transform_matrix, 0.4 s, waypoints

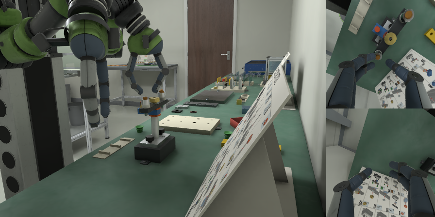R 442 -349 212, 0 0 -100, -50 87 0, 38, tips 0 -28 145, 12 27 147, -12 27 147. L 398 -68 209, 2 -2 -100, 88 48 1, 22, tips 0 20 145, 12 -20 147, -12 -19 147. Base. Camera 711 -693 313, -39 89 -23, 92 39 -3
right matrix: -0.866 -0.500 0.002 0.442 -0.500 0.866 0.002 -0.349 -0.003 0.001 -1.000 0.212; gripper: 0.038; thumb: 0.000 -0.028 0.145; index: 0.012 0.027 0.147; middle: -0.012 0.027 0.147
left matrix: -0.479 0.877 0.022 0.398 0.877 0.480 -0.023 -0.068 -0.031 0.008 -0.999 0.209; gripper: 0.022; thumb: 0.000 0.020 0.145; index: 0.012 -0.020 0.147; middle: -0.012 -0.019 0.147
base: 0.000 0.000 0.000

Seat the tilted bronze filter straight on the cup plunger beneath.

right matrix: -0.866 -0.500 0.002 0.442 -0.500 0.866 0.002 -0.348 -0.003 0.000 -1.000 0.212; thumb: 0.000 -0.028 0.146; index: 0.012 0.027 0.146; middle: -0.012 0.028 0.146
left matrix: -0.001 1.000 0.005 0.395 1.000 0.001 -0.017 -0.018 -0.017 0.005 -1.000 0.215; gripper: 0.030; thumb: 0.000 0.024 0.145; index: 0.012 -0.023 0.146; middle: -0.012 -0.023 0.147
